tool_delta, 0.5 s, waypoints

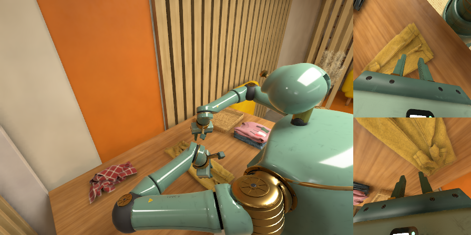R 94 578 756, -8 95 31, -99 -4 -13, 34. L 118 610 539, 37 86 34, -15 42 -90, 32. Base. Camera 1477, -3 50 87, 100 6 0

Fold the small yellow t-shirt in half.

R550459483500528551503 L496509493491488453499 B500500500
